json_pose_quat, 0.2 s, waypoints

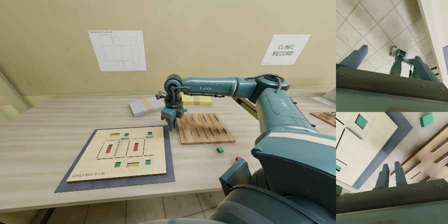R 415 -286 70, 1 0 -100, 42 -91 0, 15. L 360 369 127, 0 0 -100, 30 -95 0, 110. Base. Head -34 35. Camera 102 -50 426, 68 -46 -57, -56 -83 0
{"right": {"position": [0.415, -0.286, 0.070], "rotation": [0.002, 0.976, 0.217, 0.002], "gripper": 0.015}, "left": {"position": [0.360, 0.369, 0.127], "rotation": [0.000, -0.989, -0.150, -0.002], "gripper": 0.110}, "base": [0.000, 0.000, 0.000], "head": [-0.598, 0.603]}

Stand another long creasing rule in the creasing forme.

{"right": {"position": [0.383, -0.349, 0.068], "rotation": [-0.001, 1.000, 0.027, -0.001]}, "left": {"rotation": [0.001, -0.989, -0.150, -0.002]}}
